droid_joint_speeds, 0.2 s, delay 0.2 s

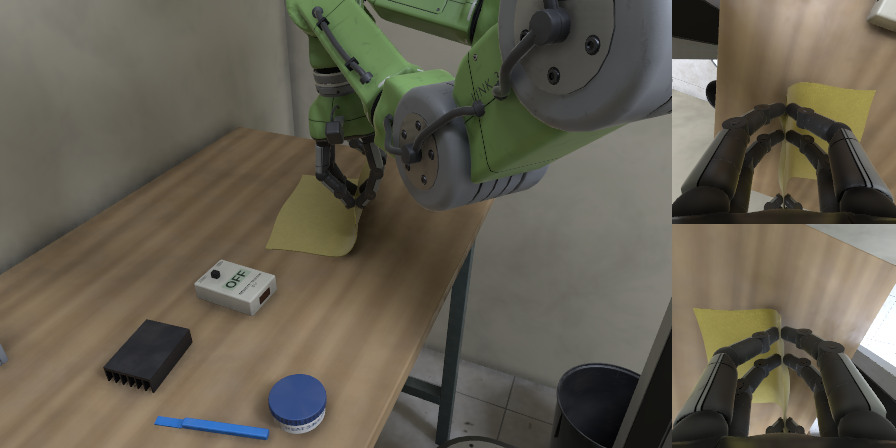R joints 6 -33 74 58 126 136 -75, 399 -248 92, -13 -4 -99, -95 -29 14, 0, tips 18 -10 146, 18 3 147, -18 6 148, -18 -10 148. L joints -41 -9 44 72 130 144 3, 348 -79 91, -14 -4 -99, 95 28 -14, 0, tips 18 9 147, 18 -6 148, -18 -6 148, -18 10 147. Torso joints 744. Camera 70 523 462, 39 -75 -54, -90 -44 -3

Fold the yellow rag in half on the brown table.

[-0.13, 0.75, -0.50, -0.47, 0.09, -0.16, 0.29, 1.00, 0.000, 0.000, 0.000, 0.000, 0.000, 0.000, 0.000, 0.000, 0.000, 0.000, 0.000, 0.000, 0.25, 0.41, -0.35, -0.31, 0.26, -0.36, -0.05, 1.00, 0.000, 0.000, 0.000, 0.000, 0.000, 0.000, 0.000, 0.000, 0.000, 0.000, 0.000, 0.000, 0.000]
